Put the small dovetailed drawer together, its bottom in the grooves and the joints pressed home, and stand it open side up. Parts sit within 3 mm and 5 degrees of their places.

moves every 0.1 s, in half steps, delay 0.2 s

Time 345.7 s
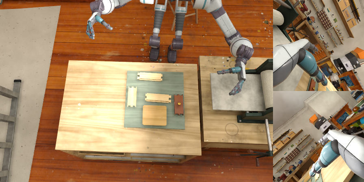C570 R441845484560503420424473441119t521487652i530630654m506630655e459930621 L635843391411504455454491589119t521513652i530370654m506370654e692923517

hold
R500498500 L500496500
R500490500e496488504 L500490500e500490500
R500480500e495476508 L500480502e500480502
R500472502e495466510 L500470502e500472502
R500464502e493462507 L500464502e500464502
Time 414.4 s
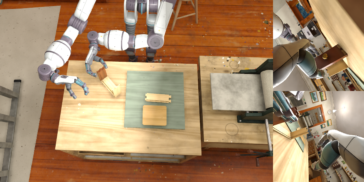C570 R410863381548560436584447513082t521507653i530609655m506610655e395860511 L435878429565499424576500565076t521491653i530394655m506395655e532865482

hold
hold
Lt500499500e497490486
Le496480472
Le495476465
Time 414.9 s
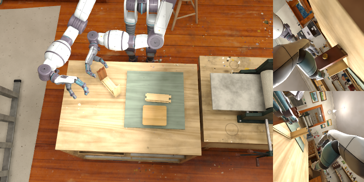C570 R410863381548560436584447513082t521507653i530609655m506610655e395860511 L435878429565499424576500565083t521494653i530391655m506391655e532864481

Le492480471
L495500508
L489498515e489508517
L478498526e481520539
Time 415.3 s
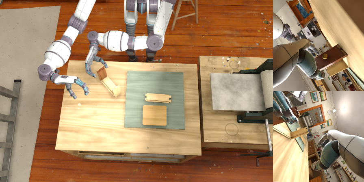C570 R410864381548560436584447513082t521507653i530609655m506610655e395860511 L435878429565499424576500565082t521493653i530391655m506391655e530860475

L471494534
L465486539
L467482535500500500500
L478488522
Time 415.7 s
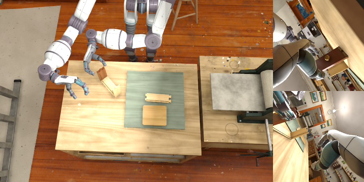C570 R410863381548560436584447513082t521507653i530609655m506610655e395860511 L431877435565500424576500565082t521493653i530391655m506391655e525863482

hold
hold
hold
hold
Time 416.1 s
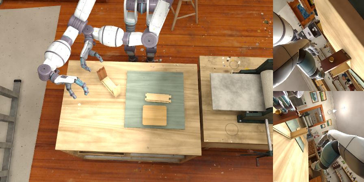C570 R410863381548560436584447513082t521507653i530609655m506610655e395860511 L427875439565500424576500565082t521493653i530391655m506391655e523863483

Rt500503500i500498500m500498500 L510486503t500498500i500501500m500502500e511510509
R500498500t500506500i500495500m500494500 L522470504502500502500t500495500i500504500m500505500e526522522
R500484496t500509500i500491500m500491499 L540446501503498510500e543534536
R505468490t500511500i500489500m500489499 L559426493503496518500t500496500i500504500m500505500e553526520
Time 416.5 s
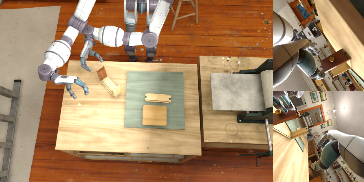C570 R410863381548560436584447513080t521508653i530608655m506609655e395860511 L428873439565500424576500565081t521492653i530391655m506391655e525865485

R524458480506502502500t500511500i500489500m500489500 L572418478504494526500t500497500m500501499e559512495
R547458468510504503500t500510500i500489500m500489500 L578424458505494533500t501486499i500509500m500505499e560502479
R576478460514504503500t500509500i500489500m500489500 L583442443505492535500t500499500i500502500m500501500e566502479
R594502459518506503500t500509500i500489500m500489500 L588458435505492535500t500502500e570504482
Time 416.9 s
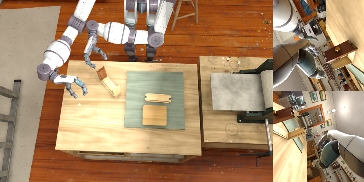C570 R413856378547562437584447511055t521520653i530595655m506596654e395858507 L441859436566513426574509567071t521487653i530396655m506396654e537868486

R604518460518506503500t500509500i500489500m500489500 L590470431505492535500e575504486
R603522462518508501500t500509500i500489500m500489500 L592476431505494535500m500499500e579502490
R603524462518508501500t500510500i500494500m500495500 L592482431505494535500e581502497
R603528464518506503500t500505500i500496500m500495500 L594488429505494535500e580500501
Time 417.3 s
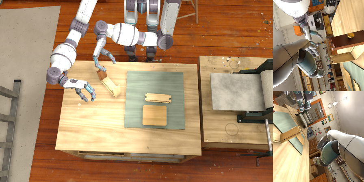C570 R433858369543571444586448501031t522531653i530582655m506582654e402859500 L459851422563534430566524571068t521486653i530398655m506398655e553869483

R603534464518506503500t500504499i500495499 L594492429507492535500e580500505
R601532464518508503500t500499500i500499500m500499500 L594494429507494535500e580498507
R601534464518508503500t500502500m500499500 L594496429505494537500e580496508
R601534466518506503500t500507499i500496499m500497499 L596498430505494537500e579496510
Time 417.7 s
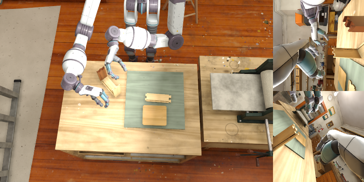C570 R454864362540579452586451490017t522538653i530575654m506576654e412859493 L478850408555553436554536576069t521487653i530398655m506397655e569869483

R603532464518506503500t499500500i500501500m500499500 L596500430507494535500e577494514
R603536464518508503500t500501500i500499500 L594506431507494535500e575492518
R603534464518508503500i500503501e532476456 L594512429505494537500e573490520
R601536464518506503500m500501500e508462450 L594520431505494537500e572492524
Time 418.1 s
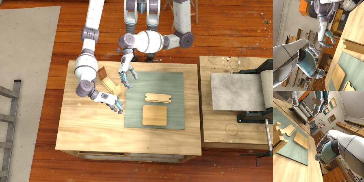C570 R475871354536585462587455480013t521541653i530574654m506574654e423858484 L497850393542569441541543580069t521487653i530398655m506397655e585868486

R597536464518506503500e522464448 L592532435507494535500e568494530
R599536466518508503500 L585542437507494535500e560494533
R601536466518508503500 L579562444505494537500e551500540
R601534464516506503500 L570578454505494537500e542504546
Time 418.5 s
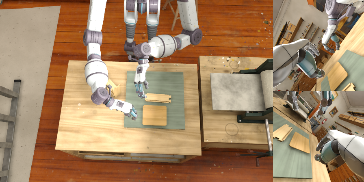C570 R496879347532591473587460470015t522541653i530576655m506575654e430850473 L515856379525581447525548584069t521487653i530398655m506397655e599866491

R597534466516506503500 L555594464505494535500
R587526469514506503500 L540592471505496533500
R560520479510504503500 L523584486504496522500
R535516489506504502500 L510570495501498512500
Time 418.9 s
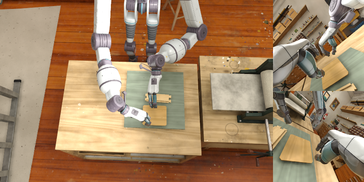C570 R517886340529594483586466462015t522541653i530576655m506576654e447842462 L528872369506587452508548587069t521487653i530398655m506397655e605868500

R514506495 L500546500500500506500
L498524502
R498500500500500500500 L498510502
hold
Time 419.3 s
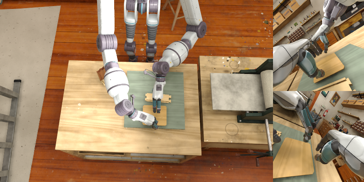C570 R524888338528595486586469459015t522541653i530576655m506576654e451840459 L530884367498588453503547588069t521487653i530398655m506397655e604870505

hold
hold
R500504500 L498518498e500500500
R502508500 L497536494e496502502
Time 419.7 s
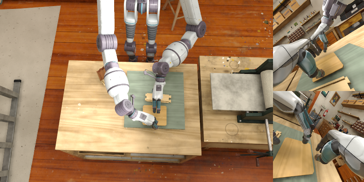C570 R524888338528595486586469459015t522541653i530576655m506576654e451840459 L530885368498588453503547588069t521487653i530398655m506397655e604870505

R502512498 L498544496
R504512498 L500538498
R504510498 L500530500
R504510498e496494496 L500520500
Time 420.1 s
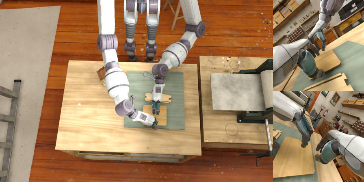C570 R524890337528595486586469459015t522541653i530576655m506576654e452839459 L529893367498588453503547588069t521487653i530398655m506397655e603871506

R502510498e493490493 L500512496496500500500
R502512498e493492493 L499510490490500499500
R502514496 L501510484488500499500t501502500
R502514494 L501510486486500499500
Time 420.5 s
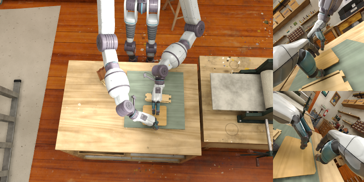C570 R525892338528595486586469459015t522541653i530576655m506576654e452837458 L529894366498587451503549587068t521486653i530398655m506397655e602871507

R502514496 L502506498484500501500t501503501
R500516498 L501502510480500500500t500504501
R500518500 L499496514474500500500t500505501
R502516500e498496496 L499492512474500500500t500507500
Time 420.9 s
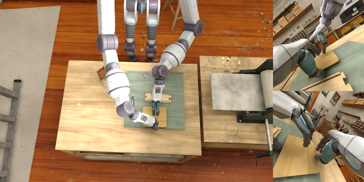C570 R525896337528595486586469459014t521541653i530576655m506576654e453837457 L529894366498582443503557582066t522483653i530398655m506397655e600874512

R500516500t500497501e494494496 L499494508482500501500t500507500
R500518500e496496496
R500518500t501494502
Rt502492502
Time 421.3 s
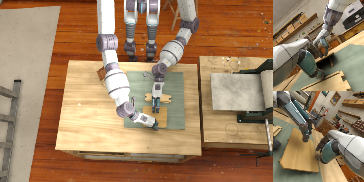C570 R525897337528595486586469459010t520545652i530576655m506576654e452836456 L529892367497574433503567574071t522488654i530398655m506397655e595877519

R500516500t503491503 Lt499502500
Rt503489503 L500502496
Rt503488504
Rt504487504
Rt504486504 L501502492498500500500t499501500i500501500m500502500
Rt504485503 L502504480492500501500t500496500i500505500m500505500
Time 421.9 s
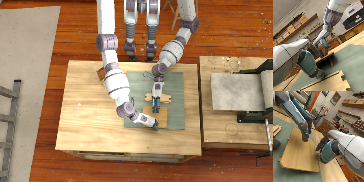C570 R525897337528595486586469459009t520546652i530576655m506576654e452836456 L529892367497575433503567574070t522488654i530398655m506397655e595877519

Rt505484503 L503506468484500501500m500505500e466512503
Rt505483503 L503506468480502500500t500496500i500505500m500505500e451516512
Rt505483503 L500504478480502500500t500496500i500505500m500505500e440518521
Rt505482504 L499504488484500501500t500497500i500505500m500505500e448516522
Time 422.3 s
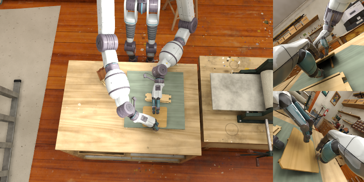C570 R526897337528595486586469459011t520545652i530576655m506576654e452836456 L530893364497570428503572570061t522483654i530402655m506401655e589879520

Rt505482504 L498504494488500499500t500497500i500506500m500505500e465510515
Rt505482504 Lt500496500i500506500m500505500
Rt506481504 Lt500496500i500506500m500505500
Rt506481503 L500500496t500496500i500506500m500505500
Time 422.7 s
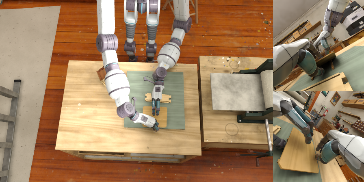C570 R526897336528595486586469459012t521543653i530576655m506576654e452835456 L529893361496562422503578562051t522479653i530408655m506407655e582881523

Rt505480503 Lt500495500i500506500m500505500
Lt500495500i500506500m500505500
Lt499495500i500506500m500505500
Rt506480503 Lt499495500i500506500m500505500
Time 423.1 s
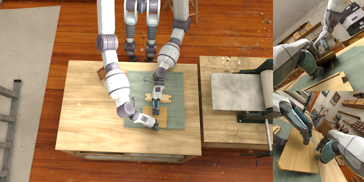C570 R526897336528595486586469459013t521542653i530576655m506576654e452835456 L530893361497562422503578562039t522474654i530416655m506414655e582881523

Rt506479503 Lt500495500i500506500m500505500
Lt500494500i500506500m500505500
Lt500494500i500506500m500505500
Rt506479504 L500500498t500494500i500506500m500505500
